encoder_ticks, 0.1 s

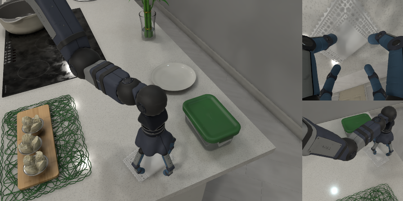R joints -55 29 73 0 -102 8, 264 384 958, 1 1 -100, 67 74 1, 82, tips 0 -49 147, 49 0 147, 0 49 147, -49 0 146. Torso joints 616. Base. Camera 641 456 1587, -70 -14 -70, -16 99 -4
1417,2382,2880,2049,889,2136,82,0,-49,147,49,0,147,0,49,147,-49,0,146,616,0,0,2048

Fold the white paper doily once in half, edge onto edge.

1417,2382,2872,2049,895,2136,84,0,-50,147,50,0,147,0,50,147,-50,0,146,617,0,0,2048
